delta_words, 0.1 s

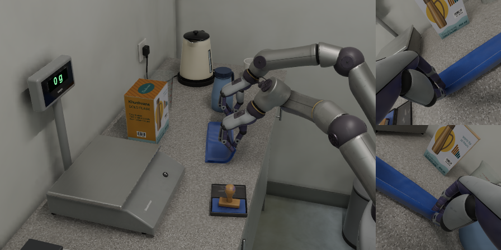R 158 861 1508, -1 100 0, -100 -1 6, 0, tips 18 46 135, 23 63 138, 5 61 137, -12 56 134. L 146 860 1294, -2 100 1, 100 2 -6, 0, tips 18 -45 136, 23 -61 139, 5 -59 137, -12 -54 134. Camera 927, 0 52 86, 100 1 0

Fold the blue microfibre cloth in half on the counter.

R right 18 down 17 near 1 tipaway 0t503528486i498479491m500491496r500500500 L right 18 down 18 near 2 tipright 1t503470486i498522490m500509495r500499500
